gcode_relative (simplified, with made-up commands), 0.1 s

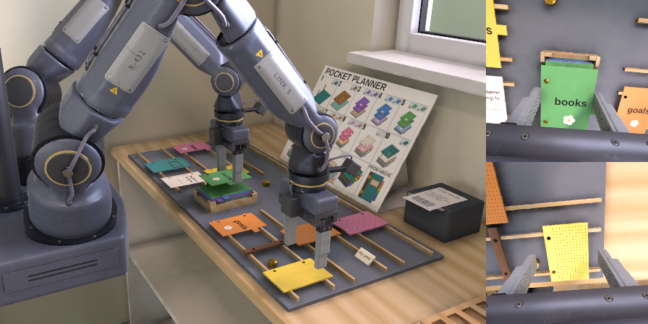R 419 -364 69, 0 0 -100, 1 -100 0, 83. L 455 2 81, 0 0 -100, 0 -100 0, 69. Base. Camera -88 -1059 552, 45 82 -35, 88 -48 1

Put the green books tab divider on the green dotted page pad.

T2 G91 G1 X0.2 Y-0.2 Z-2.6 A0.0 B0.0 C0.0 S61.1
